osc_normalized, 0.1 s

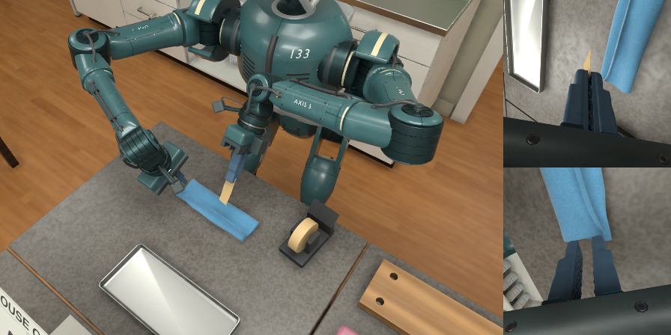R 407 -112 65, -33 7 -94, 93 -16 -33, 12. L 384 30 153, 55 -10 -83, -81 17 -56, 1. Base. Camera 848 338 877, -55 -30 -78, -47 88 -1

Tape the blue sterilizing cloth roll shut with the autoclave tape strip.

[0.000, 0.000, 0.000, 0.000, 0.000, 0.000, 0.79, 0.029, -0.087, -0.115, -0.023, -0.089, 0.006, 1.00, 0.000, 0.000, 0.000]
